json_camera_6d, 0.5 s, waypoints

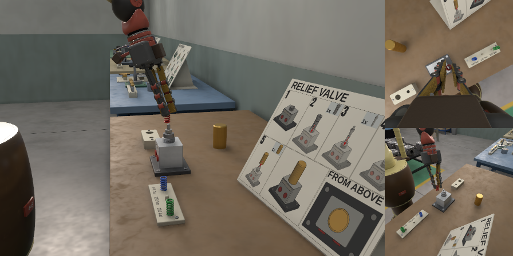R -72 -54 978, 33 93 17, -23 25 -94, 15. Camera 1250, 0 -96 -27
{"arm": {"position": [-0.072, -0.054, 0.978], "rotation": [0.915, -0.269, -0.300, -0.234, 0.254, -0.939], "gripper": 0.015}}

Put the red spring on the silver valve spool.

{"arm": {"position": [-0.073, -0.064, 1.024], "rotation": [0.923, -0.273, -0.272, -0.195, 0.279, -0.940], "gripper": 0.011}}
